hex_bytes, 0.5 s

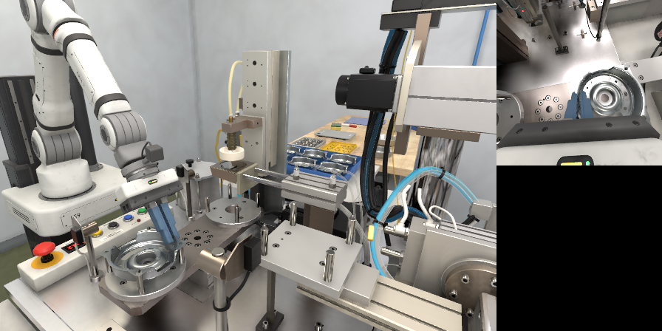R -151 316 473, 42 83 -36, -65 0 -76, 4. Camera 1316, 0 34 94, 100 0 0

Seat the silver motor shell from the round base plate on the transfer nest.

89480871A800800800FF2
